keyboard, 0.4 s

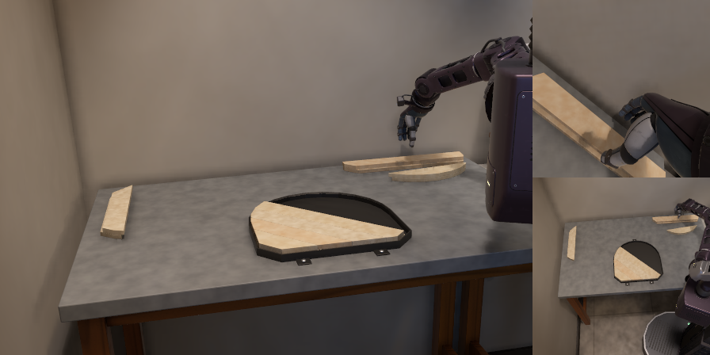R 379 447 1609, -6 100 -1, -15 0 99, 60, tips 13 3 104, 18 76 106, 3 76 105, -11 77 102, -23 78 91. Base. Camera 527, -2 32 95, 100 5 0

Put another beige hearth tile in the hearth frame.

> d1 f17 w4 e1
